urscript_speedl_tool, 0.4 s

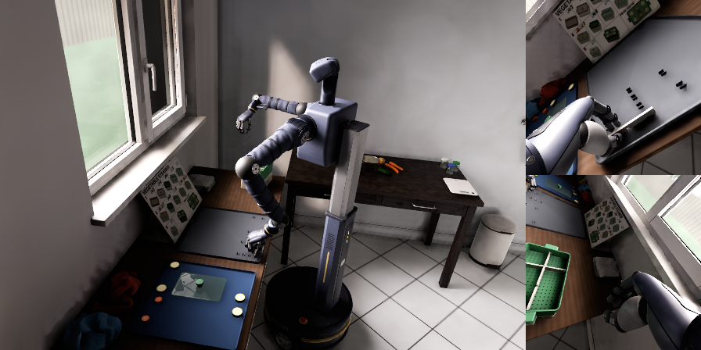R -71 831 2226, 0 100 0, -77 0 -64, 14, tips 15 32 125, 21 61 125, 4 61 126, -12 62 122, -28 63 109. L 24 1092 1372, 0 100 1, 99 0 -16, 9, tips 15 -36 124, 24 -60 126, 6 -60 125, -10 -40 66, -21 -39 59. Base. Camera 1119, 2 45 89, 100 -5 0

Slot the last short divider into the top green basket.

speedl(in_tool([0.000, 0.000, 0.000, 0.00, 0.00, 0.00]), a=5) # right
rq_move(220) # right
set_thumb([0.000, 0.000, 0.000]) # right
set_index([0.000, 0.000, 0.000]) # right
set_middle([0.000, 0.000, 0.000]) # right
set_ring([0.000, 0.000, 0.000]) # right
set_little([0.000, 0.000, 0.000]) # right
speedl(in_tool([0.000, 0.000, 0.000, 0.00, 0.00, 0.00]), a=5) # left
rq_move(247) # left
set_thumb([0.000, -0.012, 0.000]) # left
set_index([0.000, 0.012, -0.002]) # left
set_middle([0.000, 0.011, 0.000]) # left
set_ring([0.000, 0.000, -0.003]) # left
set_little([0.000, 0.000, 0.000]) # left
set_base([0.000, 0.000, 0.000])
